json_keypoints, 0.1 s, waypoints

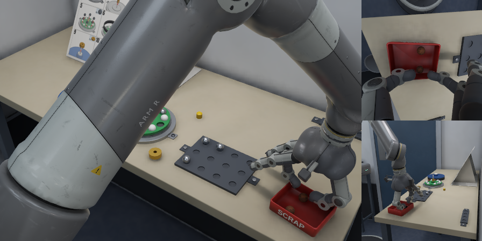R 615 -164 31, 2 17 -98, 15 97 17, 26, tips 0 -26 158, 30 113 167, 0 23 160, -30 110 168. Camera -36 -309 701, 64 46 -61, 58 -81 0
{"arm": {"points": [612.3, -184.3, 149.3, 611.7, -186.0, 27.1, 618.6, -141.5, 35.0], "thumb": [0.0, -26.0, 158.0], "index": [30.3, 112.7, 166.6], "middle": [0.0, 23.1, 160.4], "ring": [-30.3, 110.0, 168.3]}}

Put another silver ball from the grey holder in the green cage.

{"arm": {"points": [614.0, -173.7, 163.7, 613.3, -176.2, 41.4, 620.4, -129.9, 49.7], "thumb": [0.0, -27.0, 158.0], "index": [30.3, 123.2, 158.1], "middle": [0.0, 24.4, 160.3], "ring": [-30.3, 122.9, 158.4]}}
